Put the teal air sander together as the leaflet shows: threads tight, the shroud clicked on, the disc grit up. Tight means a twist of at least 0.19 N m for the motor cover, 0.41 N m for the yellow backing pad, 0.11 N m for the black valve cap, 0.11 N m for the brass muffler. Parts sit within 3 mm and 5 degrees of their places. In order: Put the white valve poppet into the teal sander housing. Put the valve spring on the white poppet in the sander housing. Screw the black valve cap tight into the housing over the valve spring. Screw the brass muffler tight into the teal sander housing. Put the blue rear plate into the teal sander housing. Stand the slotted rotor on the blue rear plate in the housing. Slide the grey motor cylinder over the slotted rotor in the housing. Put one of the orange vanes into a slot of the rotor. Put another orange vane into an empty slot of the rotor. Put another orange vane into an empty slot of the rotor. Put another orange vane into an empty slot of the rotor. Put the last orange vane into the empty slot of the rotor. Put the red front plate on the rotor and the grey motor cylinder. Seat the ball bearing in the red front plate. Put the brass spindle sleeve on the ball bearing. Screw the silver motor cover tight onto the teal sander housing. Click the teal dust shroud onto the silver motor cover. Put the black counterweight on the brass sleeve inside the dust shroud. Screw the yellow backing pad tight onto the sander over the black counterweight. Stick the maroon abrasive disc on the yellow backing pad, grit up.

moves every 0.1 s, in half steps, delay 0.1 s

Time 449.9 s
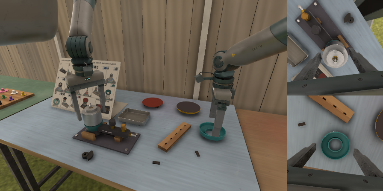C525 R571595378500600500530500595120e589480309 L445582384499600500423499436090e436450438

L498500499500416500500
L496500499501414498500
L498498499501412498500
L496498499501412498500
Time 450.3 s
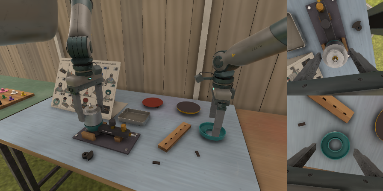C525 R571595378500600500530500595120e589480309 L445582384499600499454499411090e428457443

L498498499500412500500
L496500499500412500500
L498500499500412500500
L498500499500412500500
